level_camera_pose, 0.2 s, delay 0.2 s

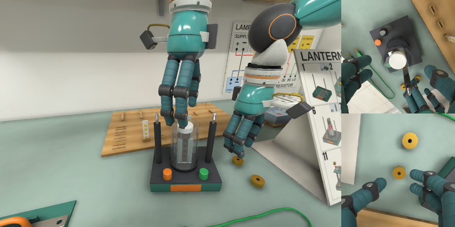R 171 200 264, 0 100 0, -83 0 -56, 34, tips 0 -26 145, 12 25 147, -12 25 146. L 28 95 241, 0 100 0, 41 0 91, 77, tips 0 48 145, 12 -47 147, -12 -47 147. Base. Head -16 24. Camera 1078, 0 41 91, 100 0 0
R543550316500600500417500444034t500500500i500500500m500500500 L507524310500600500541500591077t500500500i500500500m500500500 B500500500 E500500

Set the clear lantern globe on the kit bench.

Rt500501500i500499500 L507536311500600500541500591076t500499500i500501500m500501500
